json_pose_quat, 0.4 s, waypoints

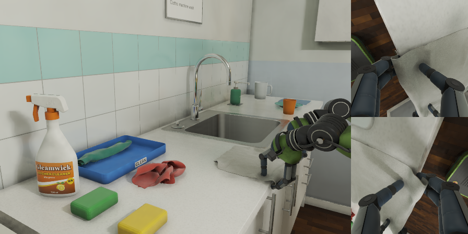R 518 -90 7, 34 15 -93, -85 -37 -37, 22, tips 0 -19 144, 12 20 147, -12 20 146. L 518 105 5, 34 -14 -93, 86 -37 37, 31, tips 0 26 144, 12 -23 147, -12 -21 146. Base. Camera 339 912 381, 53 -82 -24, -84 -55 1
{"right": {"position": [0.518, -0.090, 0.007], "rotation": [0.158, -0.820, 0.540, -0.104], "gripper": 0.022, "thumb": [0.000, -0.019, 0.144], "index": [0.012, 0.020, 0.147], "middle": [-0.012, 0.020, 0.146]}, "left": {"position": [0.518, 0.105, 0.005], "rotation": [0.155, 0.820, 0.541, 0.103], "gripper": 0.031, "thumb": [0.000, 0.026, 0.144], "index": [0.012, -0.023, 0.147], "middle": [-0.012, -0.021, 0.146]}, "base": [0.000, 0.000, 0.000]}

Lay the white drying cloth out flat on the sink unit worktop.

{"right": {"position": [0.511, -0.091, 0.021], "rotation": [0.196, -0.809, 0.538, -0.130], "gripper": 0.002, "thumb": [0.000, -0.008, 0.140], "index": [0.012, 0.009, 0.143], "middle": [-0.012, 0.009, 0.143]}, "left": {"position": [0.508, 0.108, 0.020], "rotation": [0.191, 0.810, 0.540, 0.127], "gripper": 0.000, "thumb": [0.000, 0.002, 0.137], "index": [0.012, -0.002, 0.139], "middle": [-0.012, -0.002, 0.140]}}
